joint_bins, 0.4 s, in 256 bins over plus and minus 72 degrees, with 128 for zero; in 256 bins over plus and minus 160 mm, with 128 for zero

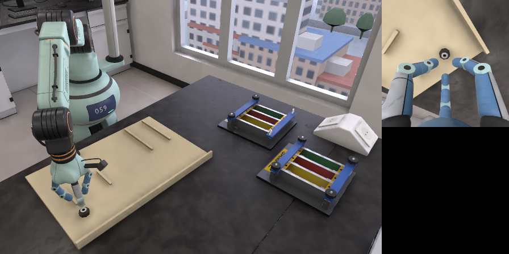R joints 34 58 56 3 62 40, 550 -377 87, 0 1 -100, 25 -97 0, 32, tips 0 -24 146, 21 12 147, -21 12 146. Torso joints 322. Base. Camera 1169 -585 733, -55 61 -58, 74 67 0

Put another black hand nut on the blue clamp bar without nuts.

128 130 129 128 126 135 57 128 128 128 128 128 128 128 128 128 128 128 128 128
